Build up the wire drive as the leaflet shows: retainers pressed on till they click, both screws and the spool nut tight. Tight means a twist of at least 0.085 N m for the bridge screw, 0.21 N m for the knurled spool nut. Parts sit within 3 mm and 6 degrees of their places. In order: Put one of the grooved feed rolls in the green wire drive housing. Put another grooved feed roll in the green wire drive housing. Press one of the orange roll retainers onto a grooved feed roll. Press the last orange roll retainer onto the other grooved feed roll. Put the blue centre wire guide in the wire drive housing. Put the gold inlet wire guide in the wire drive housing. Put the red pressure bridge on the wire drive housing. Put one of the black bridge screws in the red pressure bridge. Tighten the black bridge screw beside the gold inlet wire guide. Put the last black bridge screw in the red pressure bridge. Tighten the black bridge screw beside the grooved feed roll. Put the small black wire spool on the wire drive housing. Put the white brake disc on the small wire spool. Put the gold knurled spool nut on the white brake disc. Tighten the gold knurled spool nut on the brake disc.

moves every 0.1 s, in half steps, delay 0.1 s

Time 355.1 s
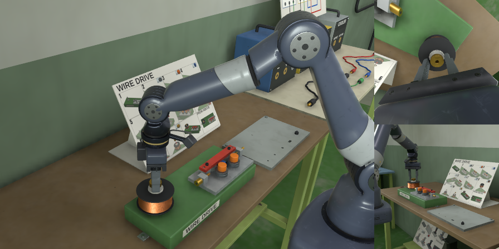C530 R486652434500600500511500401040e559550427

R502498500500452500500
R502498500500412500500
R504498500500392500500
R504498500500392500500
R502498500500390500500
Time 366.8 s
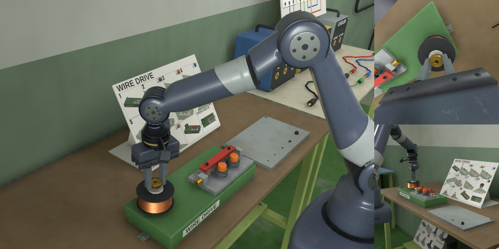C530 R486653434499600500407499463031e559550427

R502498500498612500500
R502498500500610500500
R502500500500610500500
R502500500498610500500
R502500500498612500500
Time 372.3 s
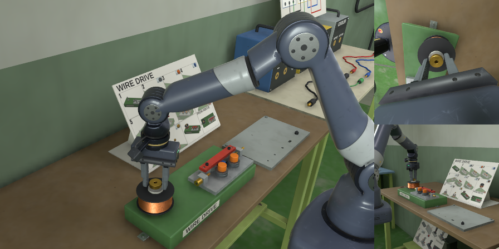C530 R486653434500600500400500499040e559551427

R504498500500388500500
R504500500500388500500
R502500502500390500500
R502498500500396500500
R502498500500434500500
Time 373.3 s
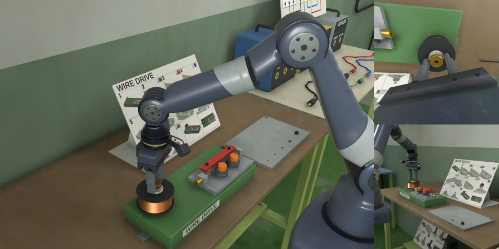C530 R486653434499600500467500405036e559551427

hold
R504498500500508500500
R504498500500546500500
R504498500500588500500
R504498500500608500500
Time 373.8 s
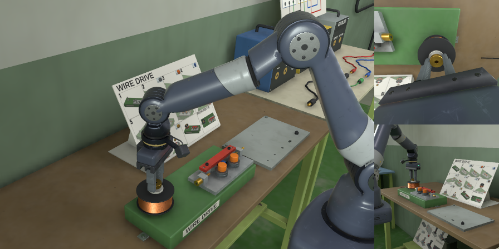C530 R486653434499600500446500416031e559551427

R502498500498612500500
R502498500498610500500
R502498500500610500500
R502498500500610500500
R502498500500612500500
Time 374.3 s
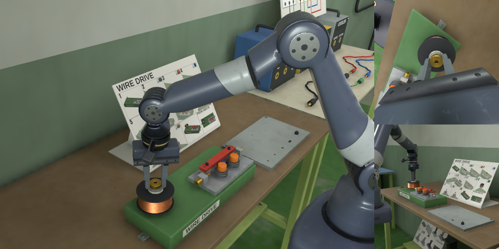C530 R486653434500600500400500504031e559551427

R502498500498610500500
R502498500498610500500
R502498500500612500500
R502498500500610500500
R502498500498612500500
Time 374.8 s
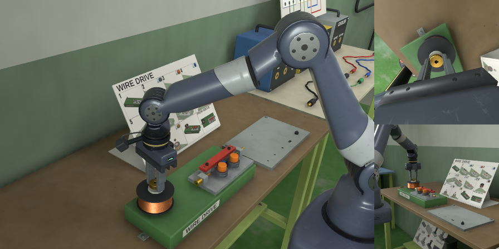C530 R486653434500600500453500588031e559551427

R502498500498612502500
R502498502500610502500
R502498502500610500500
R502498502498610500500
R502498502498610502500
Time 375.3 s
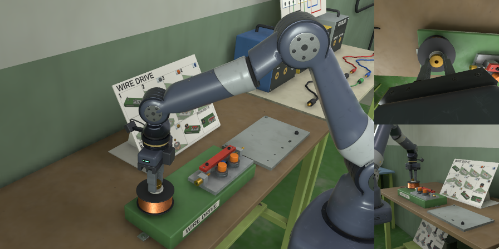C530 R486653434500600500552500585031e559551427

R502498502500610502500
R502498502500612502500
R502498502500610500500
R502498502500612500500
R502498502500612500500
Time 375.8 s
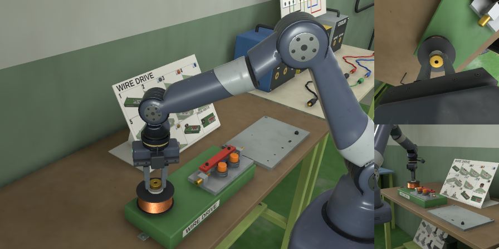C530 R486653434500600500600500498031e559551427

R502498502500610500500
R502498502500610500500
R502498502500612500500
R502498502500610502500
R502498502500604502500
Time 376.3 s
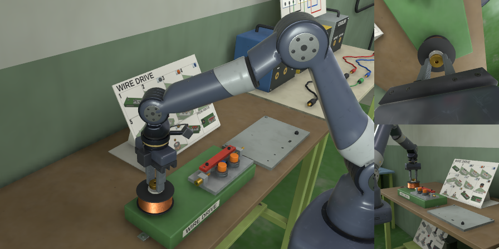C530 R486653434500600500548500413031e559551427

R502498502500564500500
R502498502500522500500
hold
hold
R502498502500500500515
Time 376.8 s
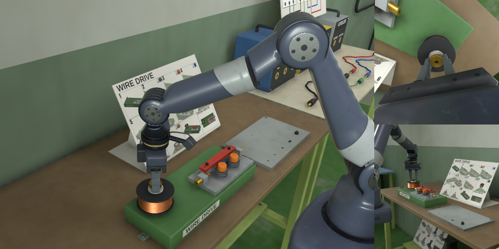C530 R486653434500600500511500401031e559551427

R502498502500500500510
hold
hold
R502498500500492500500
R504498500500456500500
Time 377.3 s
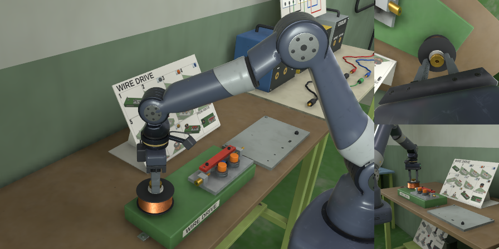C530 R486653435500600500513500401041e559551427

R504498500500418500500
R502498500500402500500
R502498500500400500500
R504500500500398500500
R504498500500398500500
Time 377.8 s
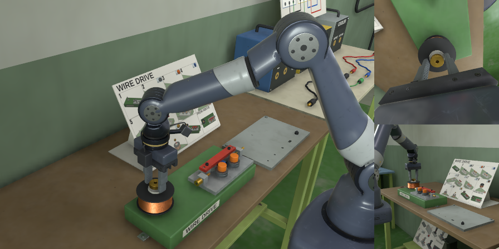C530 R486653434500600500584500446041e559551427

R502498500500398500500
R502498500500398502500
R502498500500398500500
R504498500500400500500
R502500500500398500500
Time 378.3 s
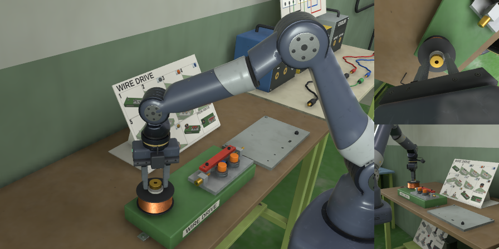C530 R486653434500600500593500538041e559551427

R502498502500398500500
R502498502500398500500
R504498500500398500500
R504498500500400500500
R502498500502398500500
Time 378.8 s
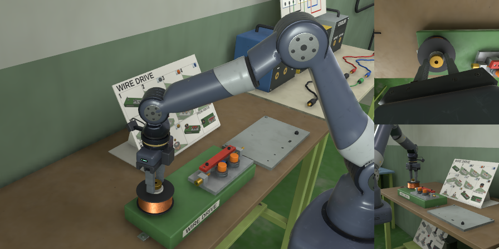C530 R486653434500600500522500597041e559551427

R502498500502398500500
R504498500500398500500
R504498500500400500500
R502498502500398500500
R502500500500398500500
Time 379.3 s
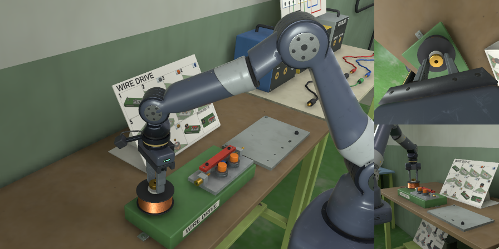C530 R486653435500600500433500574041e559551427

R502500500500400500500
R502498500500400500500
R502498500500406502500
R504498500500440502500
hold
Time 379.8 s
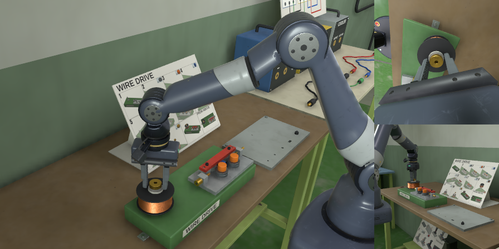C530 R486653434499600500400499501041e559551427

R502498502500496500500
R502498502500500500460
hold
hold
hold
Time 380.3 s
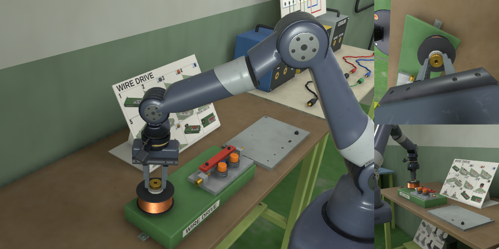C530 R486653435500600500400500500031e559551427

R502498500500508500500
R502498500500544500500
R502498500500582500500
R502498500500600500500
R502498500500602500500
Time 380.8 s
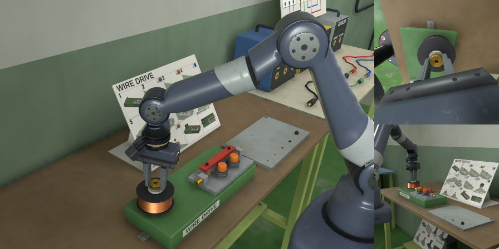C530 R486653435499600500413500549031e559551427

R502498500500604500500
R500498500500604500500
R500498500498606500500
R500498500498604500500
R500498500498604502500
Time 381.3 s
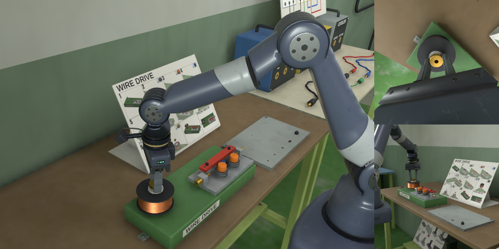C530 R487653434500600500492500600031e559551427

R500498502500604502500
R500498502500604502500
R500498502498606502500
R500498502498604502500
R500498502500604502500
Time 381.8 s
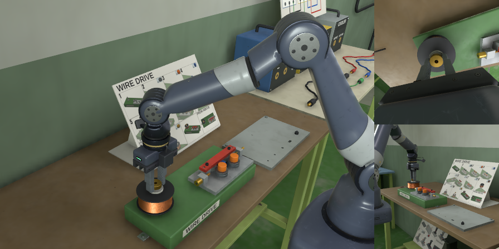C530 R486653434500600500579500562031e559551427

R502498502500604502500
R502498502500604502500
R502498504500604502500
R502498504500606502500
R502498504500604502500
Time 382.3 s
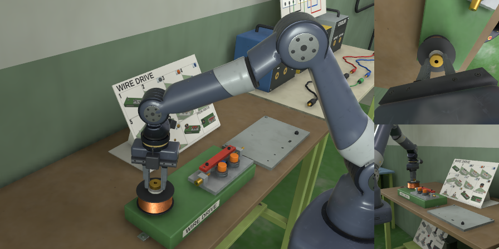C530 R486653434500600500595500469031e559551427

R502498502500600502500
R504498502500584500500
R504498502500566500500
R504498502500548500500
R502498502502532502500
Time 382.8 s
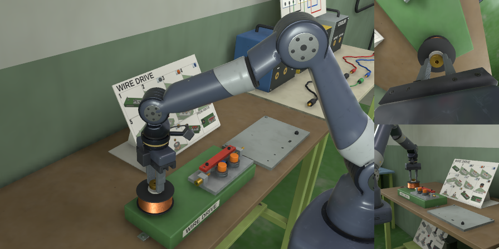C530 R486653434500600500553500415032e559551427

R500498500500518500500
R500498500500506500500
hold
hold
R500498500500516502500
R500498502500532502500
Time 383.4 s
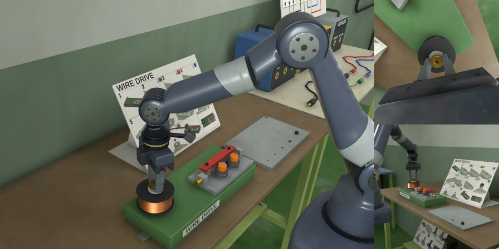C530 R486653434500600500545500411031e559551427

R500498502500534500500
R502500502500530500500
R502500502500520502500
hold
R502498502500504500500
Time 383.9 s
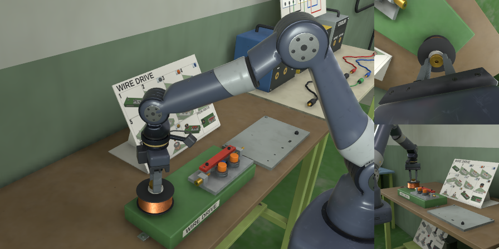C530 R486653434499600500524500403031e559551427

hold
hold
R502498502500502500514
R502498502500502500509
hold
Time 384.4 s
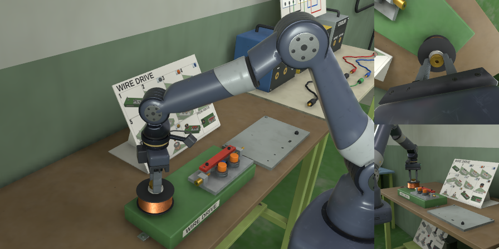C530 R486653435499600500523500403040e559551427

hold
R502496500
R504480500
R504460498
R509448495
R511442491500500500520
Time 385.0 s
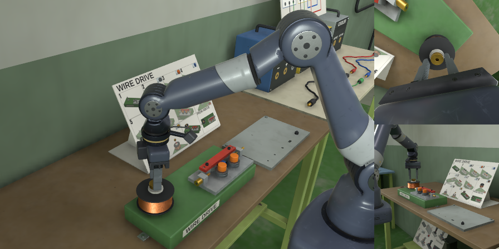C530 R486648434499600500523500403040e562548427

R520434484
R527432479
R526444483
R519462490
R511482495
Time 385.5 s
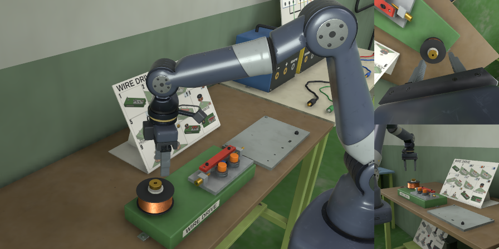C530 R492632430499600500523500403060e571542425

R504494498
hold
hold
hold
hold
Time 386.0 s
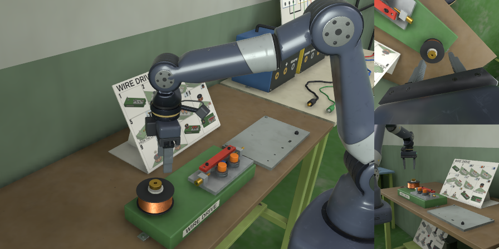C530 R492631430500600500523500403060e571542425

hold
hold
hold
hold
hold
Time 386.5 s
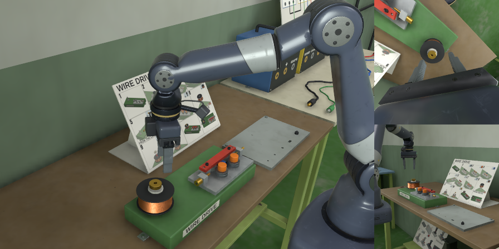C530 R492631430500600500523500403060e571542425

done
